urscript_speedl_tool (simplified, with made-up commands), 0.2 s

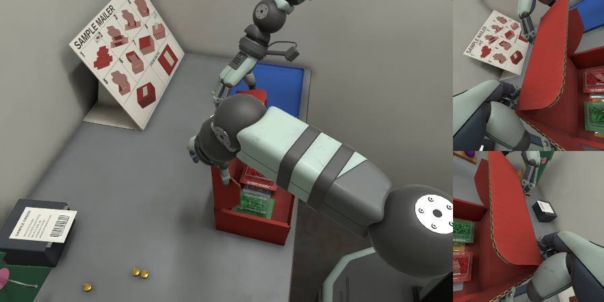R 37 541 650, 10 99 -9, -86 4 -51, 67, tips 12 -1 105, 18 79 106, 4 79 105, -10 78 102. L -12 538 456, 13 99 3, 50 -4 -86, 65, tips 12 -1 104, 18 -77 106, 4 -79 105, -11 -79 102. Base. Camera 1504, 1 73 68, 100 -2 0

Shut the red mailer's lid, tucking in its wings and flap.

right: speedl(in_tool([0.014, -0.001, -0.001, -0.02, 0.01, 0.21]), a=5)
right: rq_move(66)
right: set_thumb([-0.001, 0.021, 0.000])
right: set_index([0.000, -0.006, 0.001])
right: set_middle([0.000, -0.015, 0.000])
right: set_ring([-0.005, -0.017, 0.000])
left: speedl(in_tool([0.013, -0.006, 0.002, 0.07, 0.01, -0.22]), a=5)
left: rq_move(74)
left: set_thumb([0.003, -0.018, 0.001])
left: set_index([0.000, 0.016, 0.001])
left: set_middle([0.000, 0.021, 0.000])
left: set_ring([0.000, 0.016, 0.000])
set_base([0.000, 0.000, 0.00])
